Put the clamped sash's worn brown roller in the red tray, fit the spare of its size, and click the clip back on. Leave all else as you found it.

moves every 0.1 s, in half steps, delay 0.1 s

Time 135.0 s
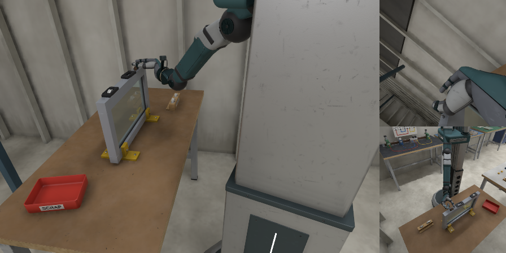C532 R439580514402492515515500599014t515527624i515567625m506544574e531529431

B514500500
B524500500
B533500500
B541500500
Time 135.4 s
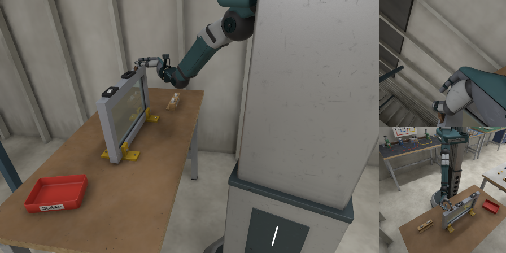C532 R442580521402492515516500599014t515526624i515567625m506544574e533529436

B548500500
B555500500
B560500500
B564500500
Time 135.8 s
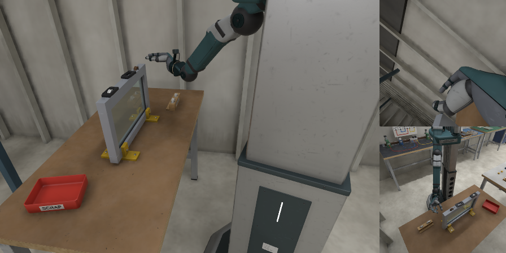C532 R451580540402492515515500599014t515526624i515567625m506544574e542529454

B568500500
B570500500
B570500500
B569500499
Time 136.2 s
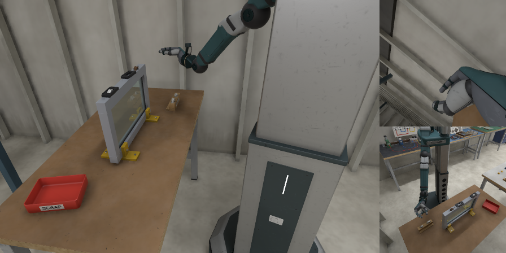C532 R462580563402492515515500599014t515526624i515567625m506544574e555529480

B567500499
B563500500
B558500500
B552500500
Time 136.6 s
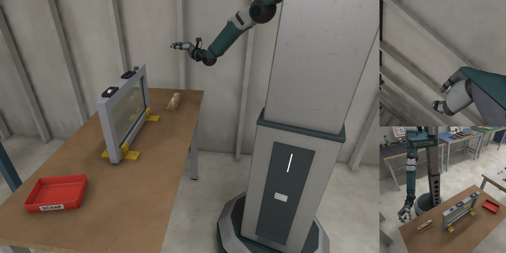C532 R477580592402492515516500599014t515527624i515567625m506544574e567529506

B546500500
B538500500
B529500500
B520500500
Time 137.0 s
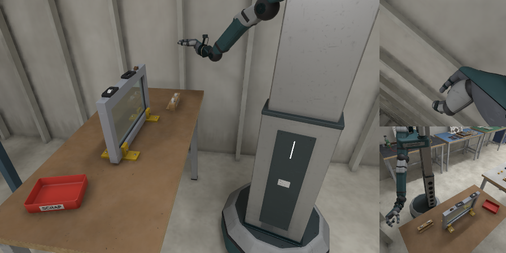C532 R485580609402491516516500599014t515527624i515567625m506544574e576529524

B511500500
hold
hold
hold
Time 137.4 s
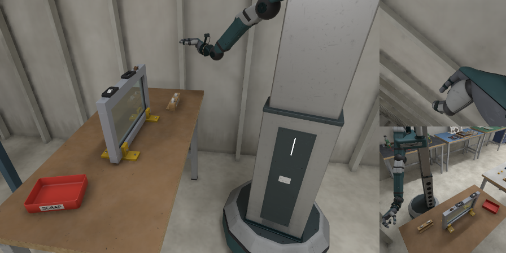C532 R487580613402492515516500599014t515527624i515567625m506544574e579529529

hold
hold
hold
hold
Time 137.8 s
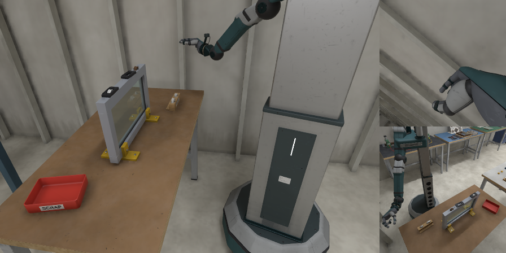C532 R487580613402492516516500599014t515527624i515567625m506544574e579529529

hold
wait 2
Rt500499501i500502501m500500501
Rt500492502i500511502m500499509
Rt500479502i501520502m498512533
